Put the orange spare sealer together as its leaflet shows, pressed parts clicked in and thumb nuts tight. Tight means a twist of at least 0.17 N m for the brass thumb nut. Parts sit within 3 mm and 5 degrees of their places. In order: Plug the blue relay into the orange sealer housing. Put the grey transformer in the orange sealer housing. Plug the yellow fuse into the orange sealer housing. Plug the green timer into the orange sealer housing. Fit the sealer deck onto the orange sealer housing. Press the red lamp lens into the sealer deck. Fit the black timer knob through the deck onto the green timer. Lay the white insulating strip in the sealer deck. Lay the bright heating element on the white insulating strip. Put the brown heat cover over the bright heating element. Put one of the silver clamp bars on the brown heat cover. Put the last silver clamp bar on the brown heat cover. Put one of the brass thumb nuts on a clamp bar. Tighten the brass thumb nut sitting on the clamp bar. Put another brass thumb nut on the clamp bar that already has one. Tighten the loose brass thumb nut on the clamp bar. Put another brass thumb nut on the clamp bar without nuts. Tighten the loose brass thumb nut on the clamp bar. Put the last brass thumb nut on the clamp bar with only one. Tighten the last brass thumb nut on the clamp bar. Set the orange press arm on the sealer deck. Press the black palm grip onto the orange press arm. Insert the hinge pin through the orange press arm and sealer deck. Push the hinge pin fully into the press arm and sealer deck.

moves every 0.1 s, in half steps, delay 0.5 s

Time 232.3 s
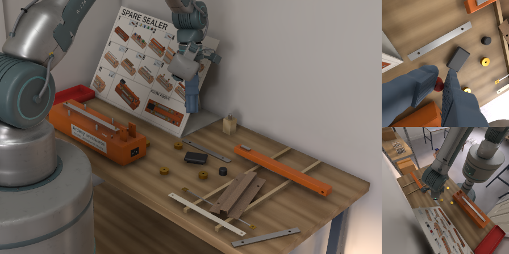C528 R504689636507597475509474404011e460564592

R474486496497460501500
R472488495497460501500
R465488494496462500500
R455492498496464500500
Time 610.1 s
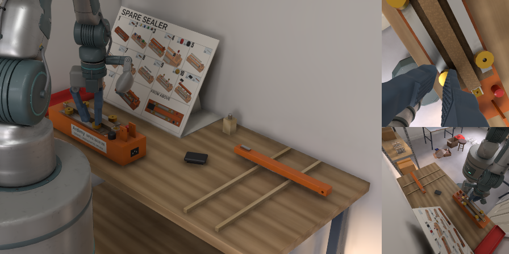C528 R440698634500600500599500511014e430549591

R503498495502388499500
R502498495502386499500
R503498497500386500500
R504498498500388500500
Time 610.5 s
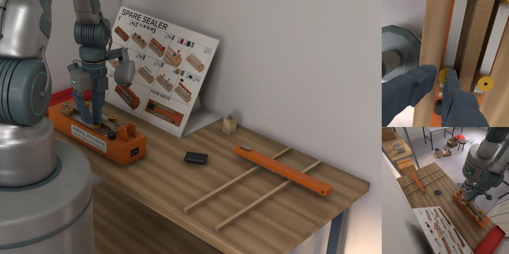C528 R440698633500600500562500578014e430549591

R502498500500388500500
R501498498500388500500
R502498501500388500500
R503498500501388501500
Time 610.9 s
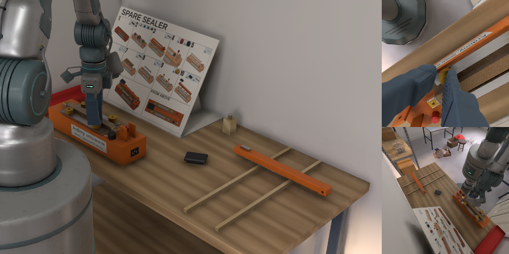C528 R440698633500600500486500599014e431548590

R501498502501388502500
R500498500500388500500
R498498500500386500500
R498498500500386500500
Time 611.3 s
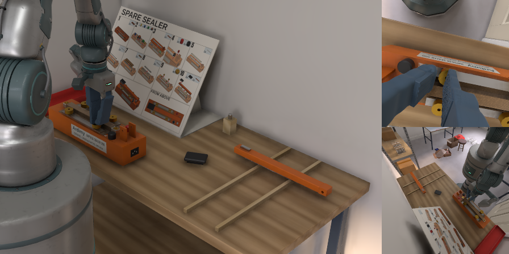C528 R441698633500600500419500559014e431549591

R500498500500388500500
R498498499500388500500
R497498501500388500500
R496498499501388499500
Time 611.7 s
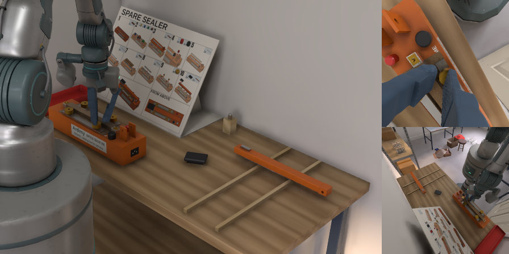C528 R441698634500600500400500492014e431549591

R496496498502388499500
R497496497500388500500
R498496498500388500500
R498498498500388500500
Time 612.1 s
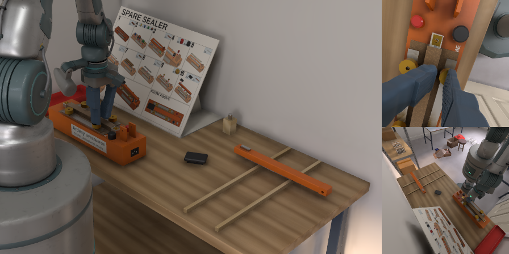C528 R441698634500600500445500416014e431549591

R497498495500388500500
R498500495500394500500
R499508494501432498500
R500518497501480499500
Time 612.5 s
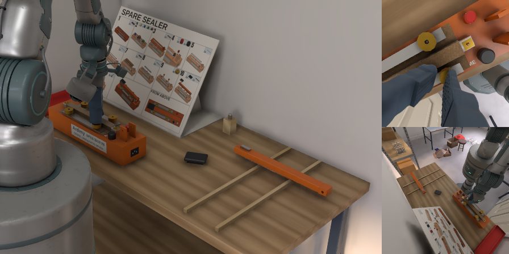C528 R440698634500600500522500403014e430549591

R500516497500540500500
R502518499498588501500
R501518499499612501500
R501518498500616500500
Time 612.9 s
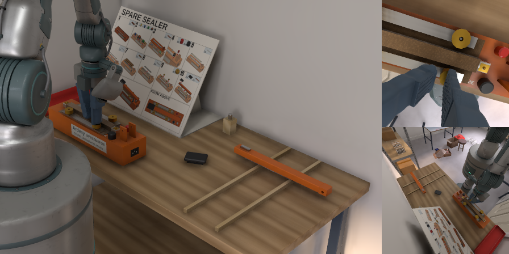C528 R440698634500600500579500439014e430549591

R501518498502616501500
R501518496502616500500
R502516496500616500500
R501516496500614500500
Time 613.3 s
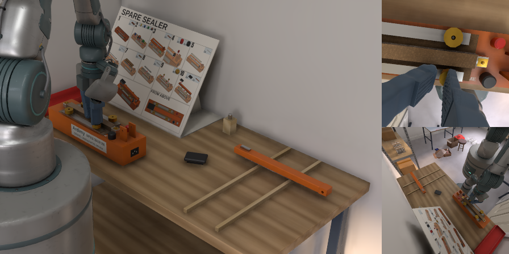C528 R440698634500600500543500410014e431550592

R500516496500614500500
R500516496503616501500
R499516496501616501500
R498516496500616500500
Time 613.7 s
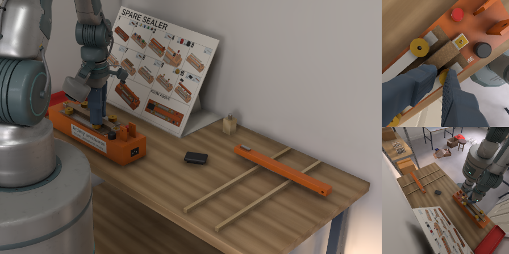C528 R441698634500600500473500404014e431550592

R498516495500616500500
R497516495500614498500
R498516496500614500500
R497516497500616500500
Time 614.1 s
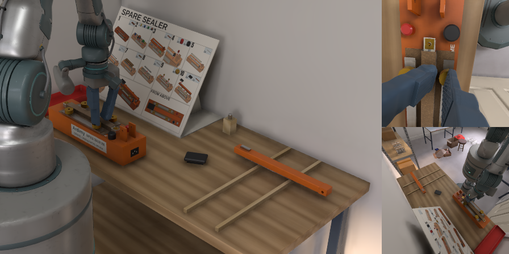C528 R441699634499600500408500462014e431550592

R497518497500616500500
R496518498500616500500
R496518499500616500500
R497516498500614500500
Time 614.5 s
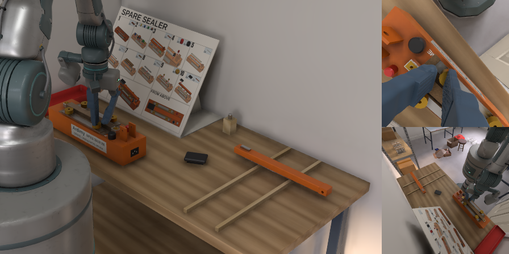C528 R441699633500600500408500540014e431549591

R496518499500614500500
R496518499498616500500
R496518500498616500500
R498518501500614500500
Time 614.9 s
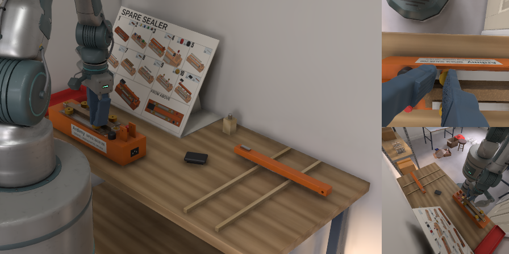C528 R441699632499600500466499594014e431549591

R498518501500614500500
R498518501498616501500
R499518502499616502500
R499518502500608500500
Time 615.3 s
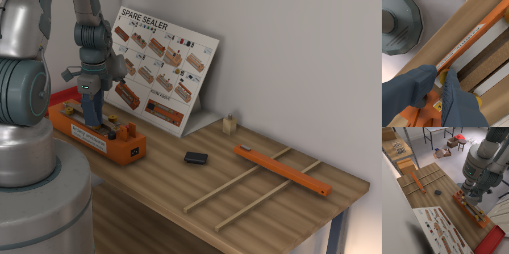C528 R440699633500600500545500589014e431549591

R500518500500570500500
hold
R500518498500506502500
hold
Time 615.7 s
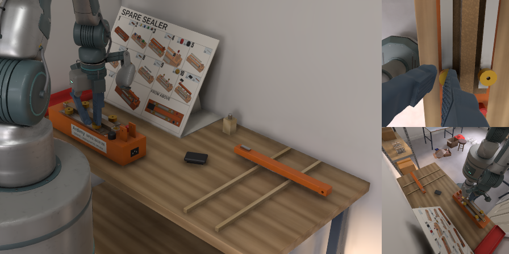C528 R439699633500600500596500530014e430549592

hold
R500506498500502500500
R500496498500494500500
R500494496500456500500
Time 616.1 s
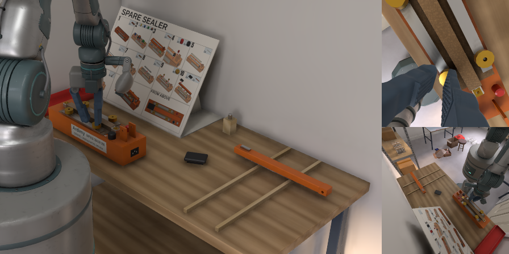C528 R439699633500600500600500500014e430549592

R500494494502416500500
R501496492502394500500
R502496494500388500500
R502498496500386500500
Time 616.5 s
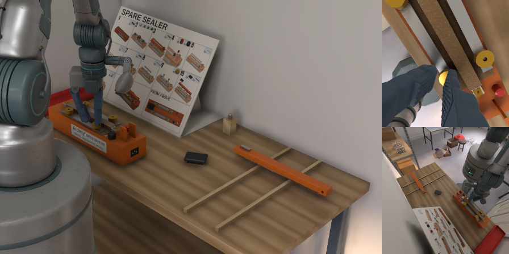C528 R439699633500600500600500500014e430549592

R503498497500386500500
R502498496500388500500
R501496497500388500500
R501498498502388499500
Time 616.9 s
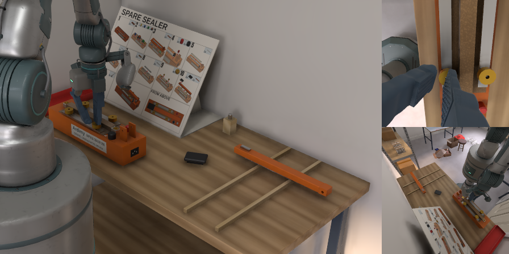C528 R440698633500600500577500564014e430549591

R502498498502388500500
R503498496500388500500
R503498499500388500500
R503498499500388500500
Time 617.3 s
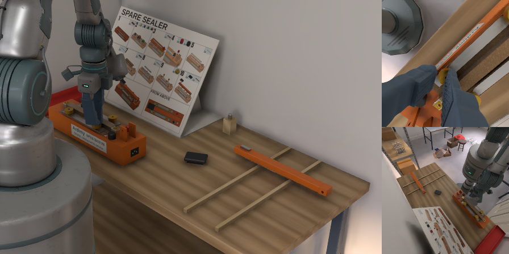C528 R440698633500600500507500600014e430549591

R503498500500388500500
R500498500500388500500
R500498500500386500500
R500498500500386500500
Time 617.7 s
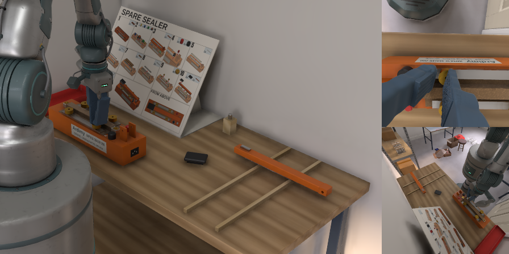C528 R441698633500600500432500574014e431549591

R500498500500388500500
R498498502500388500500
R497498501500388500500
R497498501500388500500
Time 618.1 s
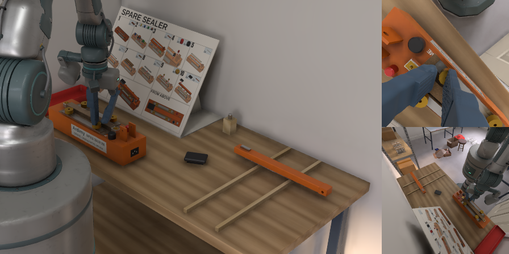C528 R441698633500600500400500502014e431549591

R499498499500388500500
R496498498500388500500
R497498497500388500500
R495498497500388500500
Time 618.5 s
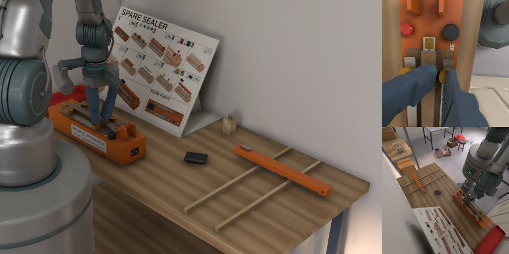C528 R441698634500600500430500429014e431549591

R498496496500386500500
R497496495500386500500
R498498495503396499500
R498508496501434498500
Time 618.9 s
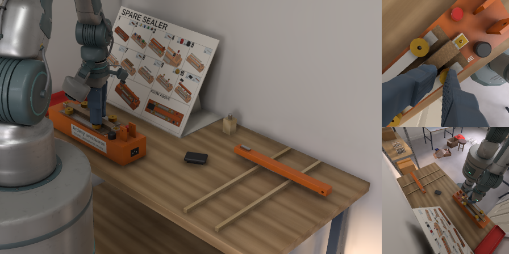C528 R440698634500600500502500400014e431549591

R500516497500474500500
R500516500
hold
hold
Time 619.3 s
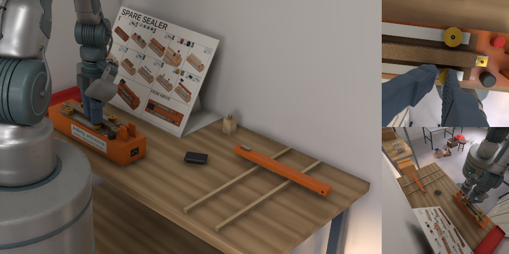C528 R440698634500600500573500432014e430549591

R500516500500540500500
R501516502500580500500
R501516501501598501500
R503516500502600501500
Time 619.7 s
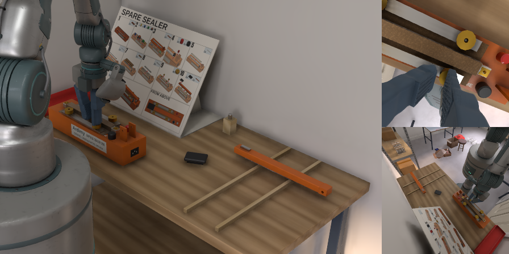C528 R440699634500600500581500441014e430550592

R503516499502602501500
R503516499500602500500
R503518496500602500500
R502518494500600500500
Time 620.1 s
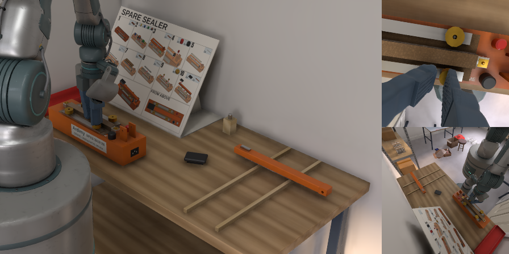C528 R440699634500600500548500413014e430550592

R501518496500600500500
R500518496500602500500
R501518495500602500500
R499518493500596500500
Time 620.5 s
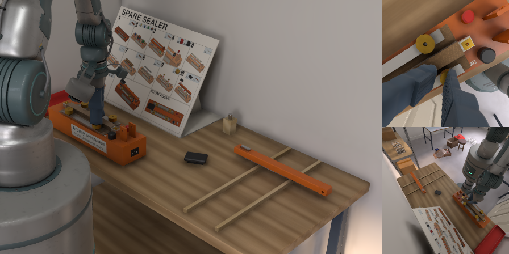C528 R441699635500600500480500402014e431550592

R498518493500562500500
R497518494500526500500
hold
hold
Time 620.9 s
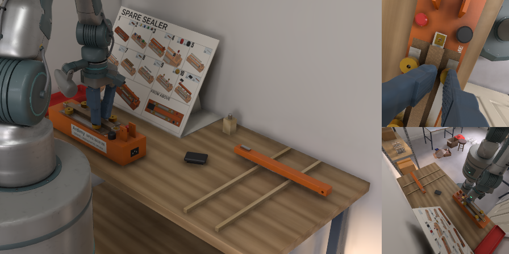C528 R441699634500600500421500438014e431550592

R497518492500548500500
R497518492500594500500
R497518491499618502500
R495518491500612502500
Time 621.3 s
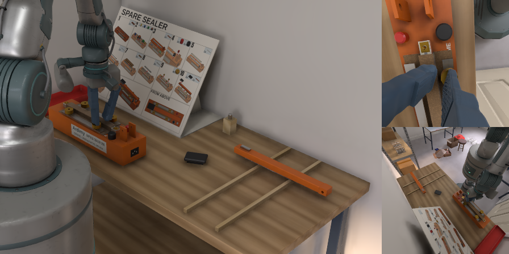C528 R442699634500600500408500461014e431550592

R493518493500574500500
hold
hold
hold
